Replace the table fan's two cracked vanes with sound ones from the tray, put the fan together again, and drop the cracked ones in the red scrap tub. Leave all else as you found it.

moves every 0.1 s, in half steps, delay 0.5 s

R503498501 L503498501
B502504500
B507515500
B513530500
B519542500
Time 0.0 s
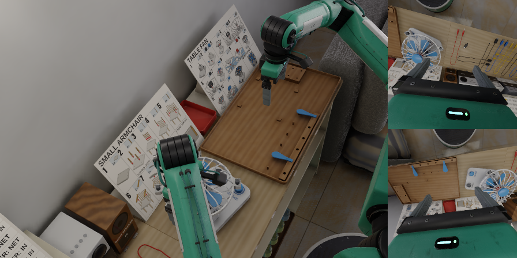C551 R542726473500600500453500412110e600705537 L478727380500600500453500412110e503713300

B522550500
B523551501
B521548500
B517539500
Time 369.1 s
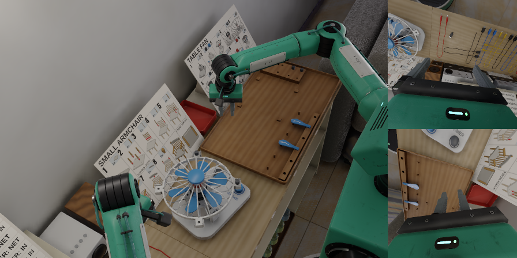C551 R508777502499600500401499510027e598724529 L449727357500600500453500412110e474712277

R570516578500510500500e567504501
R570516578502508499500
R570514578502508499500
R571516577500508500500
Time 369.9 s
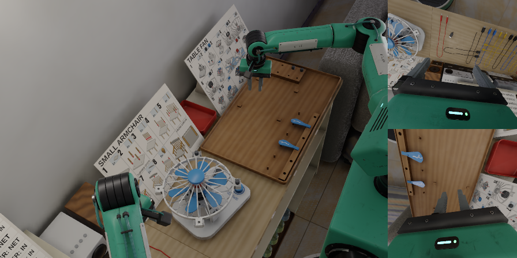C551 R537783536500600500403500522027e631728531 L449727357500600500453500412110e474712277

R569514573500508500500
R569518573500508500500
R568518574502508499500
R569518576502508499500
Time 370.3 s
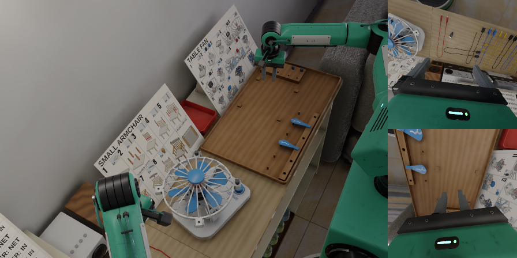C551 R550787551499600500404500527027e640729529 L449727357500600500453500412110e474712277

R568516574501508502500
R568516574501508502500
R568516574502508499500
R566520571502508499500e495496503
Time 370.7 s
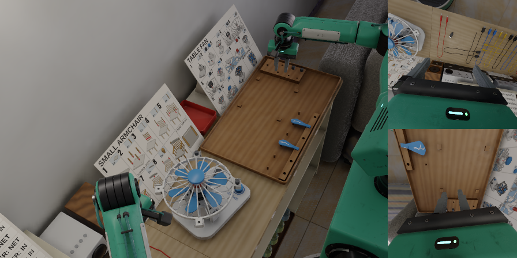C551 R566791569500600500406500534027e649731527 L449727357500600500453500412110e474712277

R560528565502508499500
R546540552502508499500
R532554539502506499500
R518558524500504500500
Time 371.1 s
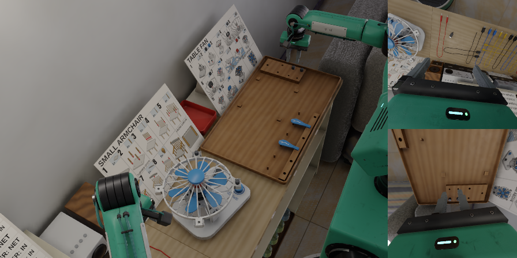C551 R579795584499600500408499538027e652731526 L449727357500600500453500412110e474712277

R512556514500504500500
R505546509503504501500
R505536509
R505524504500502500500
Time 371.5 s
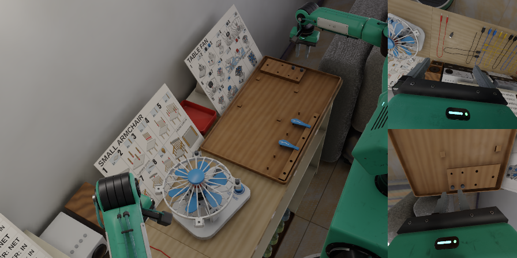C551 R590804598500600500410500544027e649732527 L449727357500600500453500412110e474712277

R503516501
R502506499
R501500497
hold
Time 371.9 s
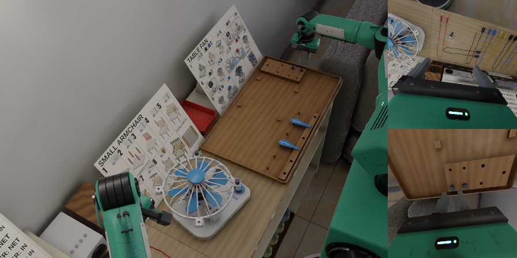C551 R592815601500600500411500546027e646735528 L449727357500600500453500412110e474712277

hold
hold
hold
R500496496
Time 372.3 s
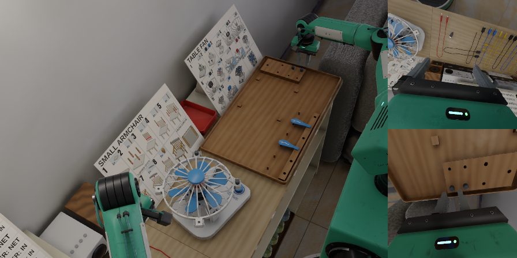C551 R592818601500600500412500547027e644736528 L449727357500600500453500412110e474712277

R497494495
hold
hold
R501498497
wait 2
R501502497
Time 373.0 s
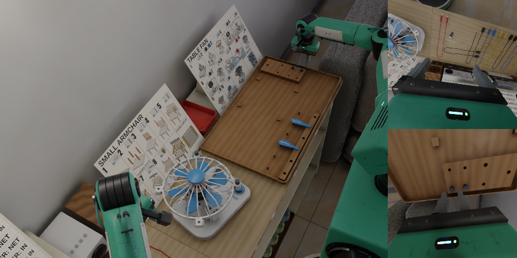C551 R592817601500600500412500547027e645736528 L449727357500600500453500412110e474712277

R502508496
R502516496
R501520497
R500522496
R500518496
R501514497
R501508497
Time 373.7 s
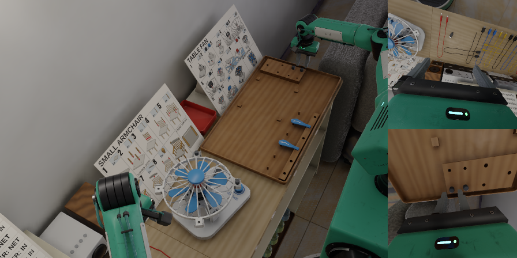C551 R592818601500600500412500547027e644736528 L449727357500600500453500412110e474712277

hold
hold
hold
R503496498501500502495
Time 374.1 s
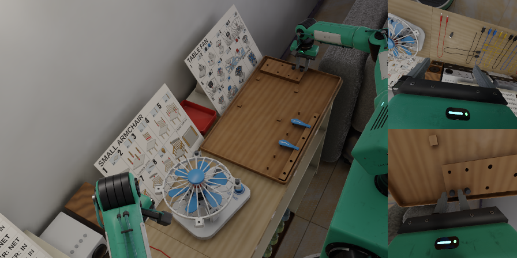C551 R592823600500600500412500547027e643737528 L449727357500600500453500412110e474712277

R503496498500500500473
hold
R501496497
hold
hold
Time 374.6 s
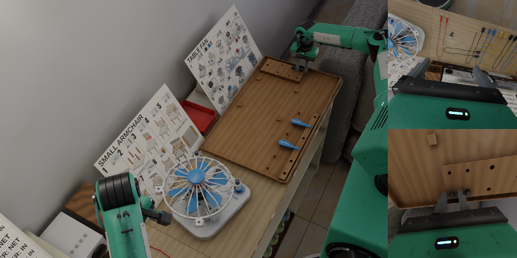C551 R592825600500600500412500547027e643738528 L449727357500600500453500412110e474712277

hold
hold
hold
hold
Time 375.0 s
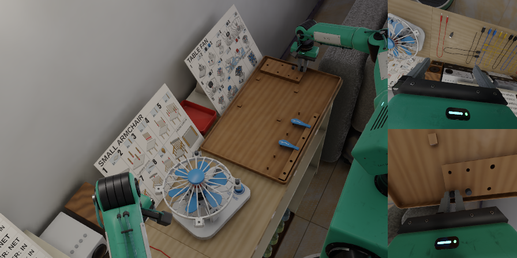C551 R592825600500600500412500547013e643738528 L449727357500600500453500412110e474712277

hold
R501490497
R501480497
R501466497
R500454496
R495446487
R491442475
R480448449500498500500
R470456427500494500500
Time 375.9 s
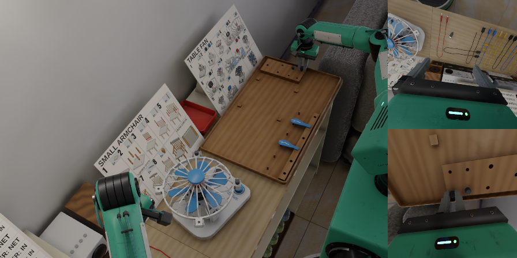C551 R592822600500600500412500547013e644737528 L449727357500600500453500412110e474712277

R462460413500494500500
R459462408500494500500
R458462406500494500500
R459462408498494501500
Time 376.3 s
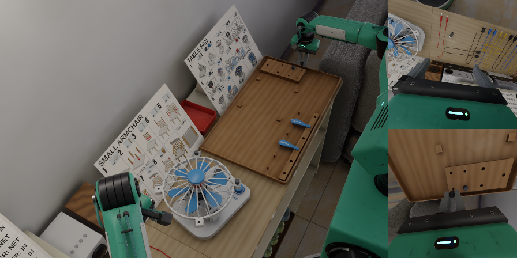C551 R590810595500600500411500546013e650733527 L449727357500600500453500412110e474712277

R459462408498494501500
R459460408498496501500
R459460408498494501500
R459462408497494499500
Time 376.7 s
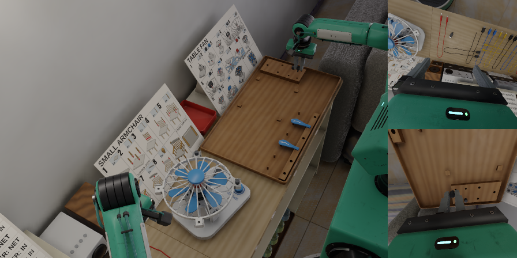C551 R583803579500600501410499543013e656732525 L449727357500600500453500412110e474712277

R459464408499494498500
R457464409500494500500
R457464409498494501500
R457462409498494501500e467494512 Le500500504
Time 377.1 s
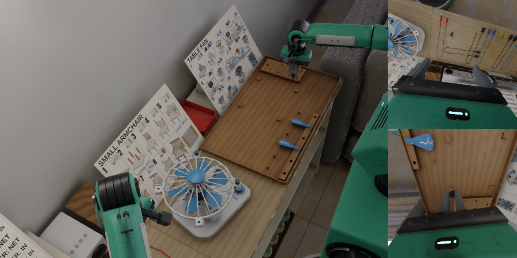C551 R574795560499600501408499539013e660731523 L449727357500600500453500412110e474712277

R457464409
R458460406500494500500
R457460405
R457462409497494499500
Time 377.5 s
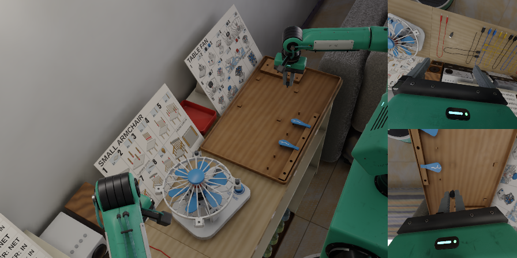C551 R564787539500600501406499535013e657730525 L449727357500600500453500412110e474712277

R457462409498494501500
R458462411500494500500e432480514
R460462410500494500500
R460464410500494500500
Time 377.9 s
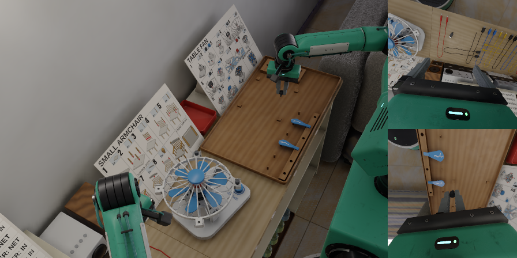C551 R555780520500600501405499531013e648729527 L449727357500600500453500412110e474712277

R461466407498494501500
R460470405498494501500
R456476407500494500500
R455486408500492500500e399476493
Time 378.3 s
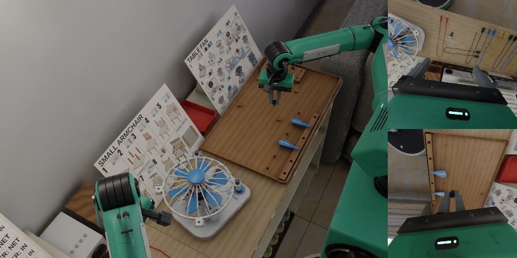C551 R547773504500600501404499527013e638727530 L449727357500600500453500412110e474712277

R453492409498492501500 Le496506505
R451494410498492501500
R451492410500492500500
R452490408500492500500e396478467
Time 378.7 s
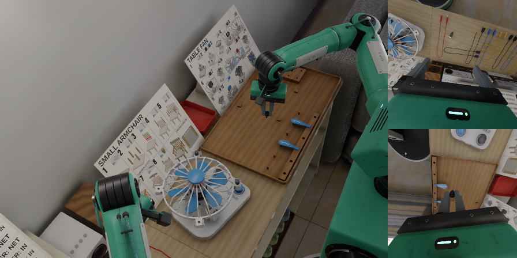C551 R537766482500600501403500523013e615721531 L449727357500600500453500412110e474712277

R455492408498494501500
R453492409498494501500
R451492410498492501500
R451494410501492502500
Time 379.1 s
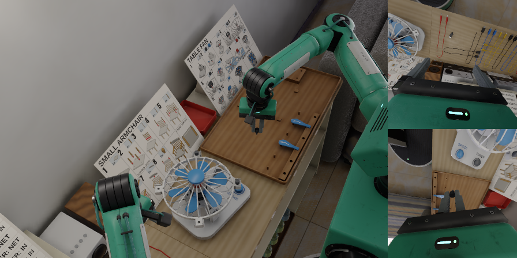C551 R526764463500600501401500517013e593718527 L449727357500600500453500412110e474713277

R453496409501492502500
R452496408498492501500e414488434
R449498411498492501500
R445500416499492503500
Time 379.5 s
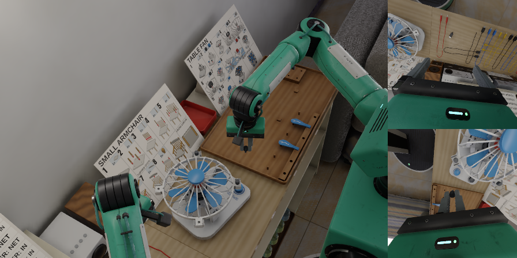C551 R517763445500600500401500512013e577714520 L449727357500600500453500412110e474713277

R439508422499492503500
R432514428498494501500
R434518436500494500500
R438516443501494502500
